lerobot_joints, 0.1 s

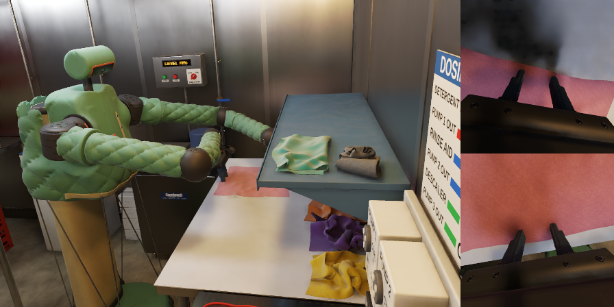R joints 83 4 -99 110 -112 86 -76, 551 246 915, 21 2 -98, 8 -100 0, 46. L joints 68 49 -75 102 60 -81 56, 846 268 917, 31 2 -95, 7 -100 0, 46. Torso joints 705. Base. Camera 1104 -1336 1646, -29 89 -34, 96 28 -8
{"right_j1.pos": 83.4, "right_j2.pos": 4.2, "right_j3.pos": -98.9, "right_j4.pos": 110.3, "right_j5.pos": -111.7, "right_j6.pos": 86.3, "right_j7.pos": -76.2, "right_grip.pos": 42, "left_j1.pos": 68.1, "left_j2.pos": 48.7, "left_j3.pos": -74.7, "left_j4.pos": 101.9, "left_j5.pos": 60.5, "left_j6.pos": -81.1, "left_j7.pos": 56.2, "left_grip.pos": 42, "t1.pos": 704.8, "forward.pos": 0.0, "left.pos": 0.0, "turn_left.pos": 0.0}

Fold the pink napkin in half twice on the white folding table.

{"right_j1.pos": 83.3, "right_j2.pos": 4.2, "right_j3.pos": -99.0, "right_j4.pos": 110.2, "right_j5.pos": -111.9, "right_j6.pos": 86.1, "right_j7.pos": -76.3, "right_grip.pos": 42, "left_j1.pos": 68.0, "left_j2.pos": 48.6, "left_j3.pos": -74.8, "left_j4.pos": 101.5, "left_j5.pos": 60.3, "left_j6.pos": -80.9, "left_j7.pos": 56.1, "left_grip.pos": 42, "t1.pos": 704.7, "forward.pos": 0.0, "left.pos": 0.0, "turn_left.pos": 0.0}
